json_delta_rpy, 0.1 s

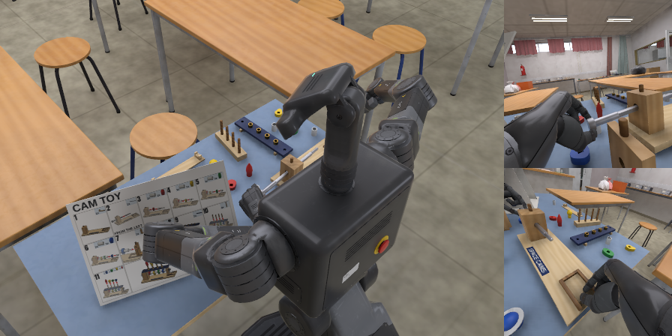R 377 -546 771, -23 37 -90, 85 53 0, 0, tips 16 38 124, 16 56 126, 7 44 74, -10 40 66, -21 39 60. L 358 -135 801, 47 -60 -65, -82 -4 -57, 9, tips 15 -30 124, 15 -64 125, 6 -44 67, -10 -40 59, -21 -40 54. Base. Camera -318 509 1878, 52 -47 -72, -67 -74 0

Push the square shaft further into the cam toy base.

{"right": {"thumb": {"thumb_x": -0.8, "thumb_y": -1.0, "thumb_z": 0.1}}, "left": {"position": {"x": -0.5, "y": -3.4, "z": 3.0}, "rotation": {"roll": 0.0, "pitch": 2.8, "yaw": 0.0}, "grip": 0.00, "thumb": {"thumb_x": -0.6, "thumb_y": 2.0, "thumb_z": 1.5}, "index": {"index_x": -0.8, "index_y": -2.1, "index_z": 1.1}, "middle": {"middle_x": 0.0, "middle_y": 0.0, "middle_z": -1.0}, "little": {"little_x": -0.3, "little_y": -0.9, "little_z": -1.3}}}
